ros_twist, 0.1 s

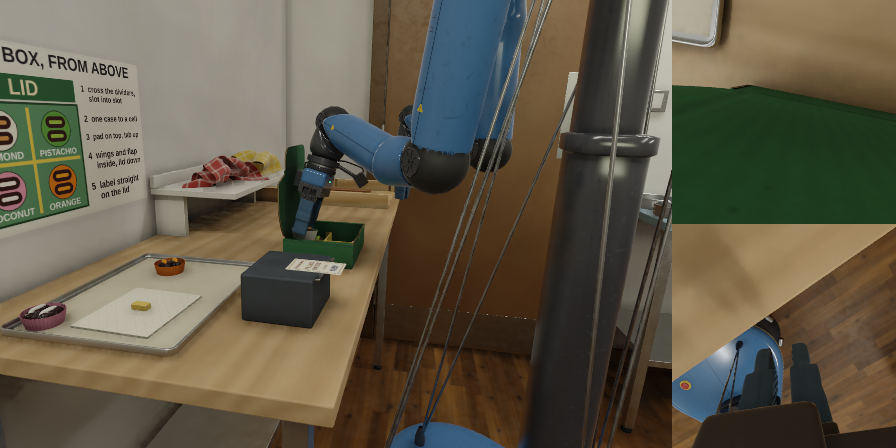R 295 -427 880, 8 -2 -100, -26 -97 0, 14. L 411 9 869, 21 19 -96, 17 -97 -15, 53. Base. Camera 41 814 1100, 34 -91 -24, -94 -35 3

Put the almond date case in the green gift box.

right_twist: {linear: {x: 0.000, y: 0.000, z: 0.000}, angular: {x: 0.00, y: 0.00, z: 0.00}}
right_gripper: {position: 0.014}
left_twist: {linear: {x: -0.003, y: 0.000, z: -0.023}, angular: {x: 0.00, y: 0.00, z: 0.00}}
left_gripper: {position: 0.051}
cmd_vel: {linear: {x: 0.000, y: 0.000}, angular: {z: 0.00}}
